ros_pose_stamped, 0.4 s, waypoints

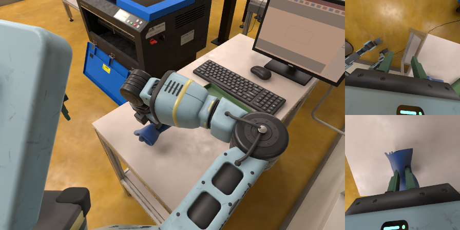R 536 -252 110, 22 -14 -97, -63 -78 -3, 16. L 499 51 162, 0 0 -100, 74 -67 0, 49. Camera 90 -320 663, 66 1 -75, 1 -100 -1
right_pose: {position: {x: 0.5359, y: -0.2519, z: 0.1103}, orientation: {x: 0.934, y: -0.333, z: 0.127, w: 0.031}}
right_gripper: {position: 0.0156}
left_pose: {position: {x: 0.4991, y: 0.0512, z: 0.1616}, orientation: {x: -0.914, y: -0.406, z: -0.002, w: 0.002}}
left_gripper: {position: 0.0489}

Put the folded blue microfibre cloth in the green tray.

right_pose: {position: {x: 0.6198, y: -0.3706, z: 0.1165}, orientation: {x: 0.911, y: -0.383, z: 0.151, w: -0.017}}
right_gripper: {position: 0.0084}
left_pose: {position: {x: 0.4991, y: 0.0509, z: 0.1615}, orientation: {x: -0.914, y: -0.406, z: -0.002, w: 0.001}}
